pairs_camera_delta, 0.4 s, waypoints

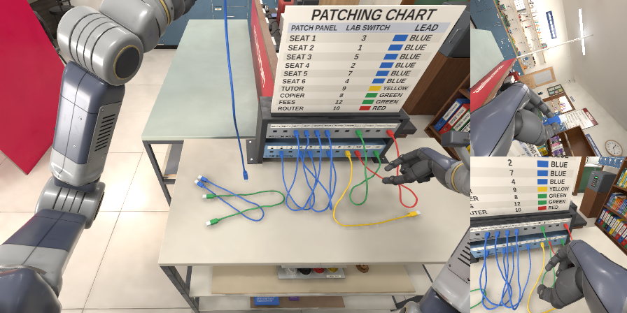R 374 42 548, -45 38 81, 52 -62 58, 15, tips 15 25 124, 15 68 126, 6 43 74, -10 40 66, -22 39 60. L -20 -316 318, 86 -50 -9, 31 65 -69, 2, tips 18 -35 124, 16 -58 126, 7 -46 62, -11 -44 55, -22 -42 50. Base. Head 0 47. Camera 1493, 0 -68 -73

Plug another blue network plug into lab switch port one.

R: position x=+0 y=+0 z=+0 grip=+1 thumb thumb_x=+0 thumb_y=+0 thumb_z=+0 index index_x=+0 index_y=+0 index_z=+0 middle middle_x=+0 middle_y=+0 middle_z=+0 ring ring_x=+0 ring_y=+0 ring_z=+0 little little_x=+0 little_y=+0 little_z=+0 | L: position x=+0 y=+0 z=+0 grip=-2 thumb thumb_x=+0 thumb_y=-14 thumb_z=-5 index index_x=+2 index_y=+15 index_z=-6 middle middle_x=+0 middle_y=+0 middle_z=+0 ring ring_x=+0 ring_y=+0 ring_z=+0 little little_x=+1 little_y=+0 little_z=+0 | base forward=+0 left=+0 turn_left=+0.0 | head pan=-0.2 tilt=-0.1
